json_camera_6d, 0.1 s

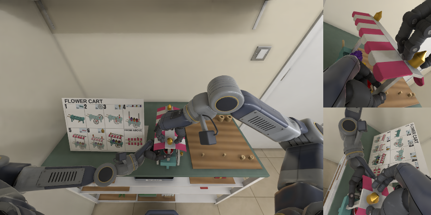R 28 115 407, 0 75 66, -97 -17 20, 35, tips 15 22 124, 24 71 125, 7 72 125, -10 40 66, -21 39 59. L 26 190 473, 96 25 11, -8 66 -75, 0, tips 15 -34 124, 16 -55 126, 7 -45 63, -10 -43 56, -22 -42 51. Base. Head 0 41. Camera 611, 0 -75 -66
{"right": {"position": [0.028, 0.115, 0.407], "rotation": [-0.262, 0.641, -0.722, -0.965, -0.171, 0.198], "gripper": 0.035, "thumb": [0.015, 0.022, 0.124], "index": [0.024, 0.071, 0.125], "middle": [0.007, 0.072, 0.125], "ring": [-0.010, 0.040, 0.066], "little": [-0.021, 0.039, 0.059]}, "left": {"position": [0.026, 0.190, 0.473], "rotation": [0.259, -0.710, -0.655, -0.080, 0.660, -0.747], "gripper": 0.000, "thumb": [0.015, -0.034, 0.124], "index": [0.016, -0.055, 0.126], "middle": [0.007, -0.045, 0.063], "ring": [-0.010, -0.043, 0.056], "little": [-0.022, -0.042, 0.051]}, "base": [0.000, 0.000, 0.000], "head": [0.000, 0.721]}

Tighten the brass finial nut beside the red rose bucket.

{"right": {"position": [0.028, 0.115, 0.407], "rotation": [0.014, 0.663, -0.749, -1.000, 0.012, -0.009], "gripper": 0.035, "thumb": [0.015, 0.022, 0.124], "index": [0.024, 0.071, 0.125], "middle": [0.007, 0.073, 0.125], "ring": [-0.010, 0.040, 0.066], "little": [-0.020, 0.039, 0.059]}, "left": {"position": [0.026, 0.190, 0.474], "rotation": [0.258, -0.709, -0.656, -0.080, 0.661, -0.746], "gripper": 0.000, "thumb": [0.016, -0.052, 0.118], "index": [0.019, -0.038, 0.119], "middle": [0.007, -0.045, 0.062], "ring": [-0.010, -0.044, 0.055], "little": [-0.021, -0.042, 0.051]}, "base": [0.000, 0.000, 0.000], "head": [0.000, 0.722]}
